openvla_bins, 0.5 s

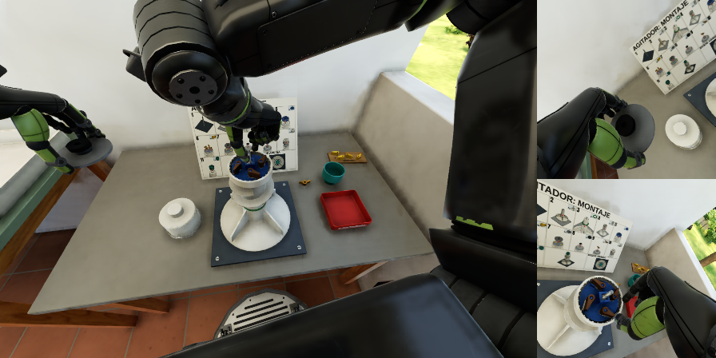R -37 -57 367, 0 64 77, 46 -68 57, 10, tips 15 29 123, 16 65 125, 6 43 73, -10 40 66, -22 39 59. L -352 -55 337, 0 64 76, 8 76 -64, 80, tips 15 -2 124, 20 -98 126, 4 -96 125, -12 -94 121, -28 -95 107. Camera 583, 0 -64 -76

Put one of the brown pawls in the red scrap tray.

130 139 141 128 129 131 34 128 124 130 127 133 130 128 128 127 128 128 128 128 128 129 128 128 128 128 128 128 173 128 128 128 128 128 128 128 128 128 128 128 128 128 128 128
